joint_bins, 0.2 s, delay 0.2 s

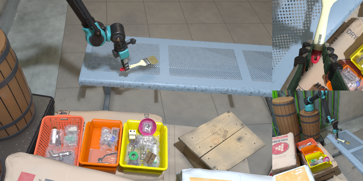R joints 73 64 156 4 79 -19, 435 -714 519, 12 -16 -98, -81 -58 0, 21. Camera -573 -871 1552, 63 6 -77, 15 -99 5

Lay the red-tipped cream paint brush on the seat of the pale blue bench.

115 138 125 124 128 141 0
